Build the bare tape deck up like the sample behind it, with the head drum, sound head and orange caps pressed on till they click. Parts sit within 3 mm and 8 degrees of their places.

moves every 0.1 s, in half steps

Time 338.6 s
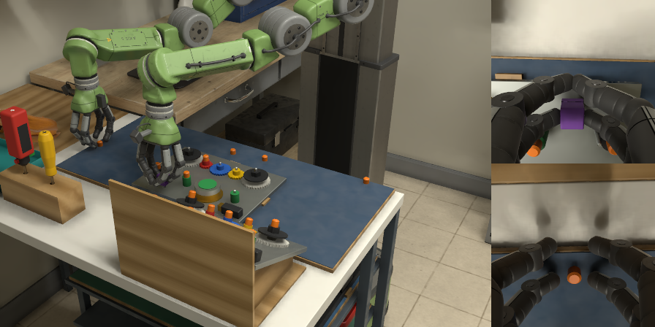C530 R402692611500600500553500585027t518479647i518521647m482521646r482479646e464632657 L450685550492599489415499553000t518505646i518494646m482483646r482516646e524614594

R502504500 L506500501
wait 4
Rm500499501r500500501
hold
hold
hold
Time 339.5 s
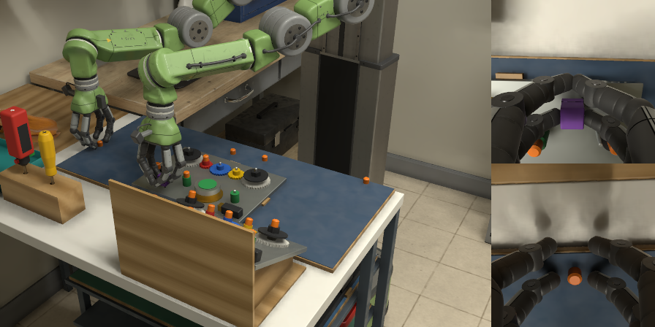C530 R402692611500600500554500584027t518479647i518521647m482521647r482479647e464632656 L450685550492599489415499553000t518505646i518494646m482483646r482516646e524615594

Rm500499500 L502500502
L504502503
L504502501
Rr500499500 L504502501
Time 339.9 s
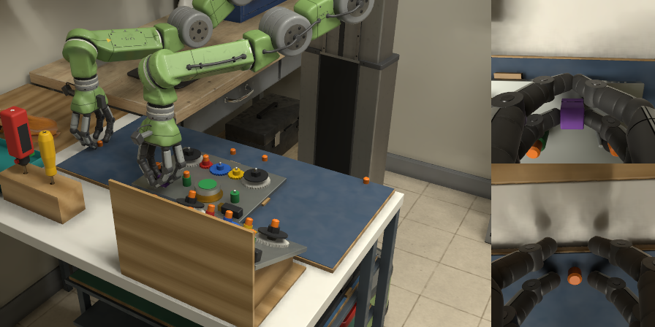C530 R402692611500600500554500584027t518479647i518521647m482521647r482479647e464632656 L450686550492599489415499553000t518505646i518494646m482483646r482516646e524615594

L502502500
hold
L504502501
Rm500499499 L504504501
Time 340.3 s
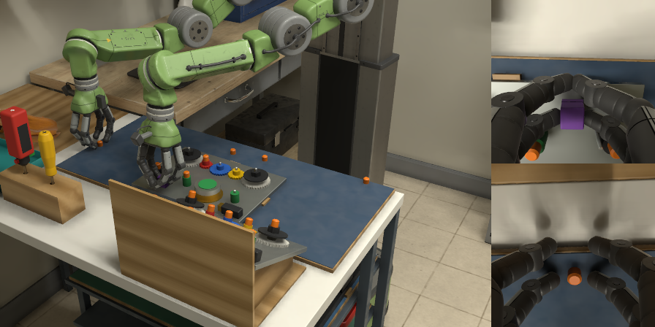C530 R402692611500600500554500584027t518479647i518521647m482521647r482479647e464632656 L450687550492599489415499553000t518505646i518494646m482483646r482516646e523614594

L504504501
L504504501m500513495
Rr500499500 L504504501
R502498500m500501501 L504498501
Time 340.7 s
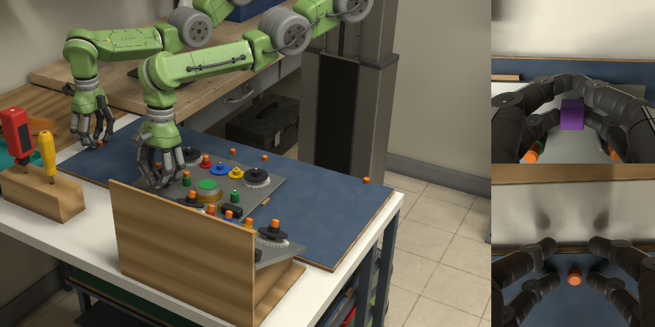C530 R402692611500600500554500584027t518479647i518521647m482520646r482479646e464632656 L450687550492599489415499553000t518505646i518494646m482483646r482516646e523614594

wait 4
Rr500501500
Lt501487493i500520490m500518493r500482493
Rm500501500 Lt501481489i500528483m500526487r500474487
Lm500527487r500473487
hold
Li500528483
Lt500482489
hold
hold
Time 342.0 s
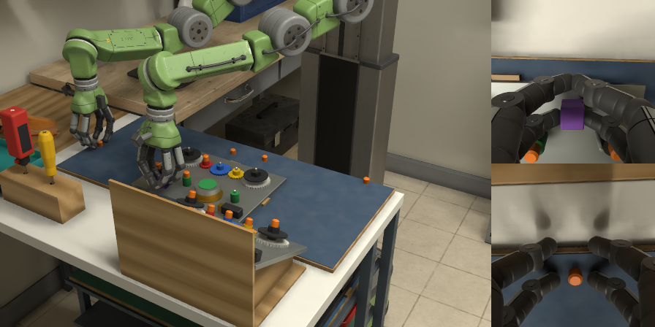C530 R401692611500600500554500584027t518479647i518521647m482521647r482479646e464632656 L450687550492599489415499553000t519504646i518494646m482484645r482516645e523615594

L504500501
L504502503
L506504503
hold
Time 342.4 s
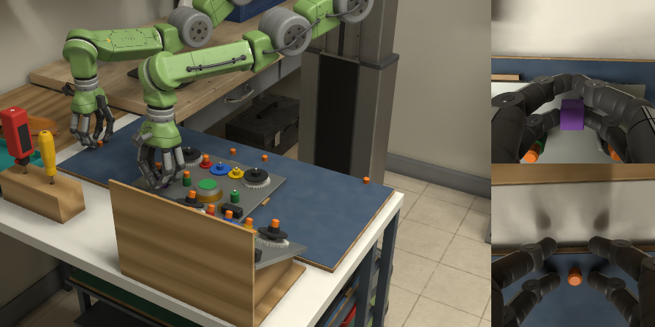C530 R402692611500600500554500584027t518479647i518521647m482521647r482479646e464632656 L450687550492599489415499553000t519504646i518494646m482484645r482516645e523615594

L506506501
L506508501
L506508503
L506510503
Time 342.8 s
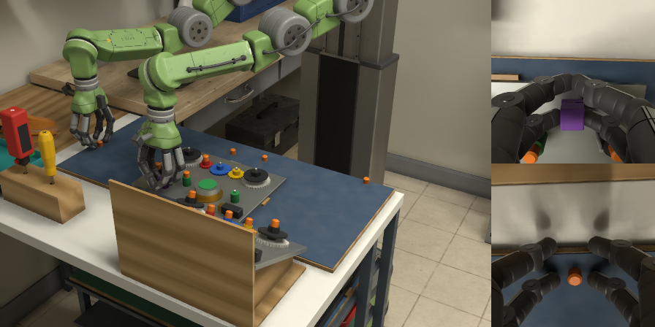C530 R402692611500600500554500584027t518479647i518521647m482521647r482479646e464632656 L450688551492599489415499553000t519504646i518494646m482484645r482516645e523615594

hold
L504510501
L504512503
L506512503
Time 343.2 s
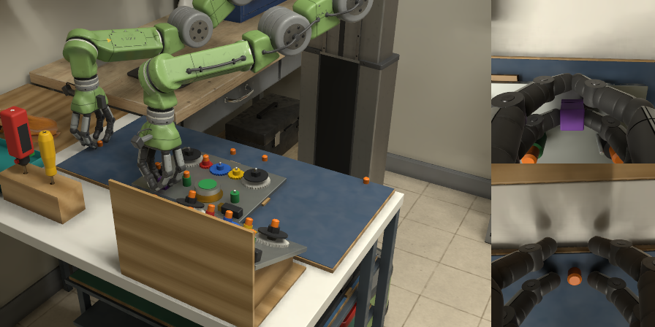C530 R402692611500600500554500584027t518479647i518521647m482521647r482479646e464632656 L450689551492599489415499553000t519504646i518494646m482484645r482515645e523614594

L506510503
L506510501
hold
L506512501
L506514503
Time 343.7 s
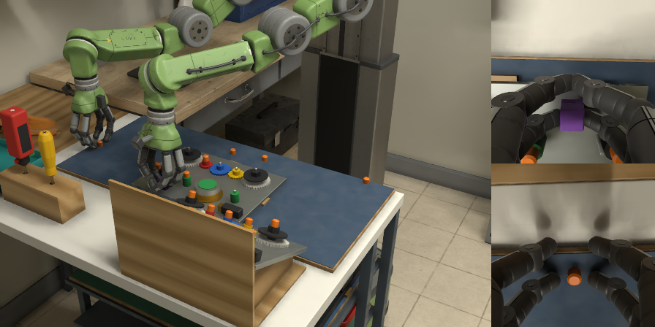C530 R402692611500600500554500584027t518479647i518521647m482521647r482479646e464632656 L450689551492599489415499553000t519503645i518495646m482486644r482514644e523614593

L506512503
Rm500499500 L508514503
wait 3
L506510501
L506508501
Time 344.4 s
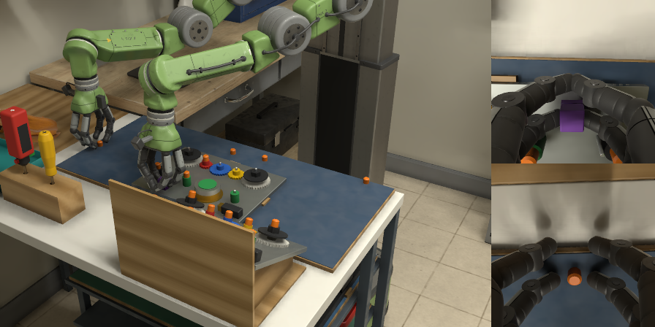C530 R402692611500600500554500584027t518479647i518521647m482521647r482479646e464632656 L450689550492599489415499553000t519503645i518495646m482486644r482514644e523614593

L506506501500500500500
L504504501
L504502501
L504500501500500500500
Rm500501500
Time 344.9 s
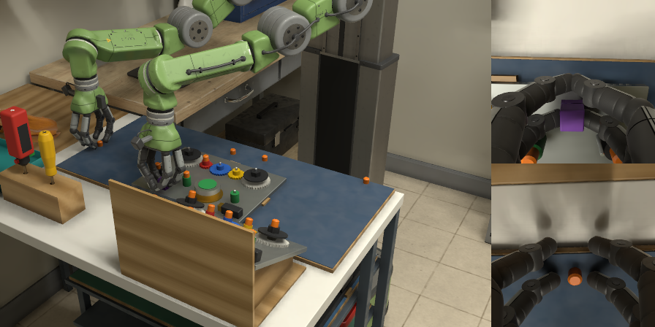C530 R402692611500600500554500584027t518479647i518521647m482521647r482479646e464632656 L450689550492599489415499553000t519503645i518495646m482485645r482514644e523614593

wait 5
L504500501
hold
L504498501
Rm500499500
hold
L504496501
hold
L504496501
hold
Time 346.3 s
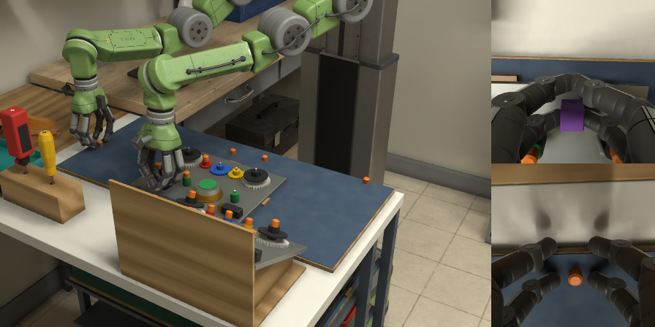C530 R401692611500600500554500584027t518479647i518521647m482521647r482479646e464632656 L450689550492599489415499553000t519503645i518495646m482486645r482514645e523614593

L504494501
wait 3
L502492500
hold
L504492501
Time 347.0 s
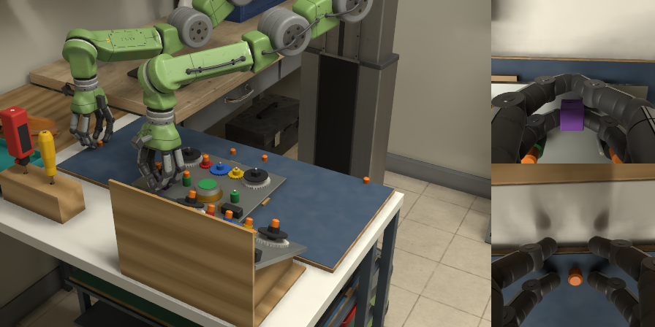C530 R401692611500600500554500584027t518479647i518521647m482521647r482480646e464632656 L450689550492599489415499553000t519503645i518495646m482485645r482514645e523614593

L504498501
hold
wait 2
Rm500501500
hold
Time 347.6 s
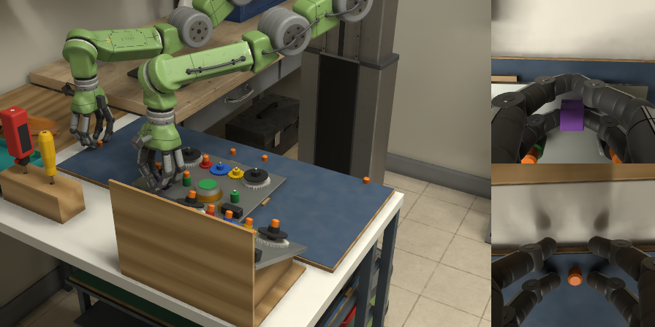C530 R401692611500600500554500584027t518479647i518521647m482521646r482480646e464632656 L450689550492599489415499553000t519503645i518495646m482485645r482514645e523614593

Lt500485491i500524485m500523489r500478489
R504496501r500499500 Lt500498497i500509493m500511495r500489495
R504494501 Lt500515501i500489500m500496501r500504501
Lt500521502i500480502m500490502r500511502
R502496500 L504496503i500480502m500489501r500512501
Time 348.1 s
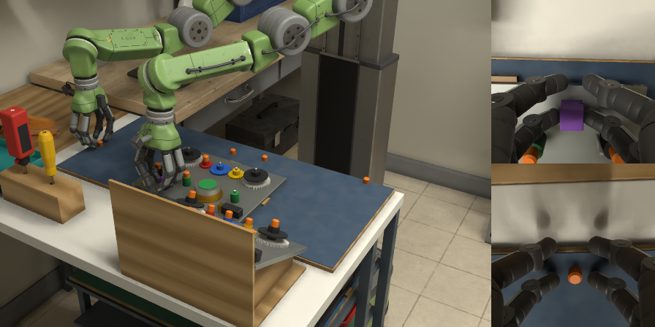C530 R402692611500600500554500584027t518479647i518521647m482521646r482479646e464632656 L450688550492599489415499553020t519519646i518484646m482480646r482520646e523614593

L504494503i500487501m500491501r500509501
R504496501 L506490503m500497500r500504500
L506484501r500501500
L504478501r500499500
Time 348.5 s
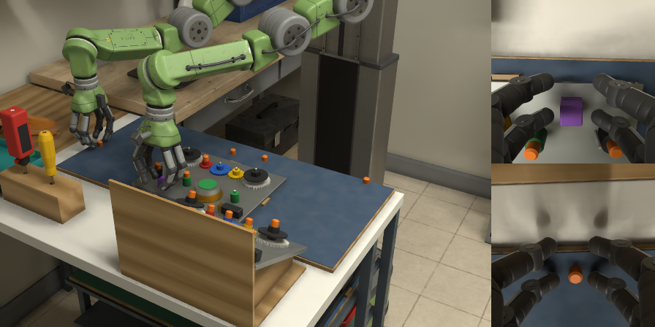C530 R402692611500600500554500584027t518479647i518521647m482521646r482479646e464632656 L450686550492599489415499553034t519525647i518475646m482474646r482526646e523614594

L504470501r500499500
L502464500
L502460500
L508460503500496500500
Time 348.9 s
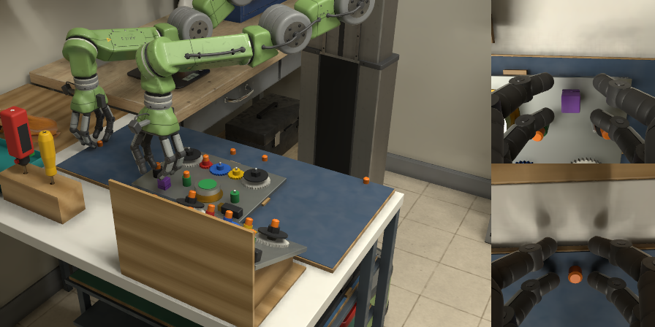C530 R402692611500600500554500584027t518479647i518521647m482521646r482479646e464632656 L450678550492599489415498552034t519525647i518475646m482474646r482525646e524613594

L523464510500490500500
L536472518502482500500
L545484524504472501500
L550494527504466499500
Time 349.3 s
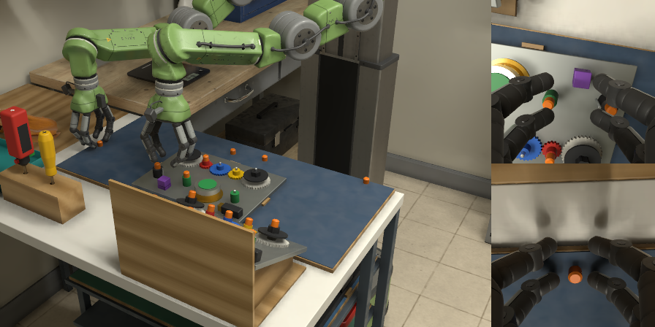C530 R402692611500600500554500584027t518479647i518521647m482521646r482479646e464632656 L457673554492599489407497537034t519525647i518475646m482474646r482525646e529618597

L550500527504466499500
L550500527504466499500
L550500527504464499500
L550502527504464499500
